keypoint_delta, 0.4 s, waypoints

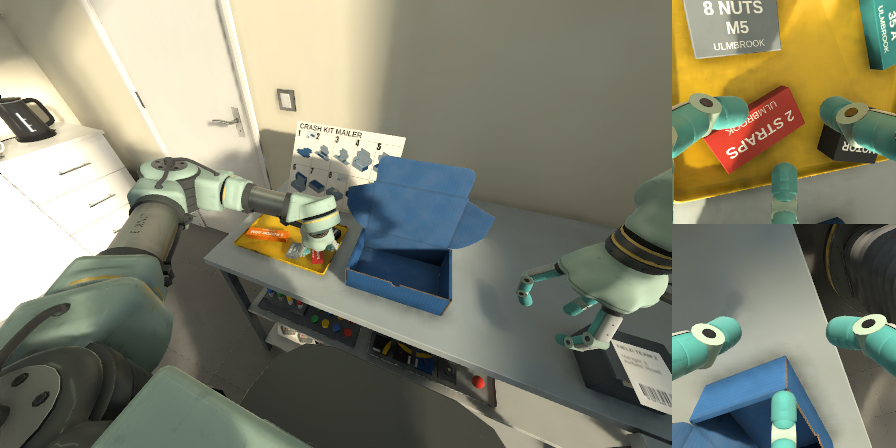R 361 362 176, 0 100 0, -97 0 -25, 59, tips 0 -38 147, 33 19 147, -32 19 147. L -62 511 472, -11 89 45, -20 -46 86, 50, tips 0 33 147, 29 -17 146, -29 -16 147. Base. Head 22 42. Camera 1411, 0 67 74, 100 0 0

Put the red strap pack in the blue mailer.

R500500500504500501495500498t500500500i500501500m500501500 L499524498499497505501502498t500500501i501500501m500500500 B500500500
